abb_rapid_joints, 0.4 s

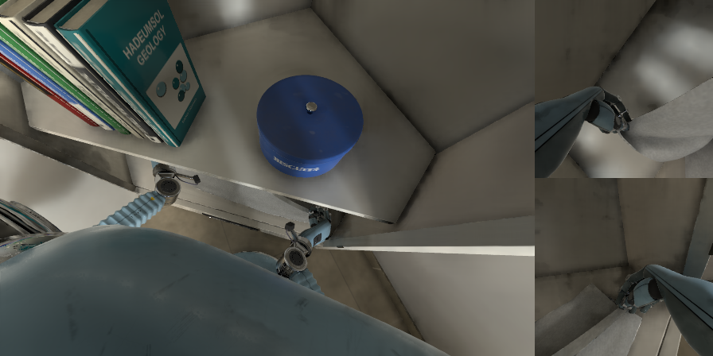R joints 9 15 -43 96 116 62 -26, 445 -89 275, 52 50 -69, 56 -81 -16, 0, tips 15 89 123, 24 93 126, 7 101 128, -11 92 122, -28 96 107. L joints -1 35 -4 95 -79 -51 108, 482 512 389, 33 57 -75, -72 -36 -59, 0, tips 16 -88 123, 25 -99 127, 6 -101 127, -11 -99 123, -27 -101 106. Torso joints 42. Camera 265 21 955, 34 13 -93, 37 -93 0
T_ROB_R: MoveAbsJ [8.6,15.5,-42.8,96.1,115.7,61.6,-25.7], vmax, fine, tool0;
T_ROB_R: g_MoveTo 0.0;
T_ROB_R: Set_thumb [14.9,88.5,122.9];
T_ROB_R: Set_index [23.8,93.0,126.4];
T_ROB_R: Set_middle [6.9,101.3,128.2];
T_ROB_R: Set_ring [-10.9,92.1,122.1];
T_ROB_R: Set_little [-28.0,95.5,106.5];
T_ROB_L: MoveAbsJ [-1.3,35.2,-3.7,94.7,-79.2,-51.4,108.4], vmax, fine, tool0;
T_ROB_L: g_MoveTo 0.0;
T_ROB_L: Set_thumb [16.3,-87.8,122.5];
T_ROB_L: Set_index [24.6,-99.4,126.6];
T_ROB_L: Set_middle [6.1,-100.9,127.2];
T_ROB_L: Set_ring [-11.2,-98.6,122.6];
T_ROB_L: Set_little [-27.2,-100.9,106.0];
Set_torso [41.5];

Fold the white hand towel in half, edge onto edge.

T_ROB_R: MoveAbsJ [8.6,15.6,-42.7,96.1,115.6,61.7,-25.7], vmax, fine, tool0;
T_ROB_R: Set_thumb [18.0,102.9,115.3];
T_ROB_R: Set_index [22.5,83.3,122.1];
T_ROB_R: Set_middle [6.0,91.2,124.1];
T_ROB_R: Set_ring [-10.9,91.9,122.0];
T_ROB_R: Set_little [-27.9,95.4,106.5];
T_ROB_L: MoveAbsJ [-2.7,34.8,-8.4,81.8,-91.5,-53.9,130.5], vmax, fine, tool0;
T_ROB_L: Set_thumb [17.9,-98.1,116.6];
T_ROB_L: Set_index [22.9,-89.7,122.7];
T_ROB_L: Set_middle [6.0,-95.4,125.2];
T_ROB_L: Set_ring [-11.2,-98.9,122.6];
T_ROB_L: Set_little [-27.1,-101.6,105.9];
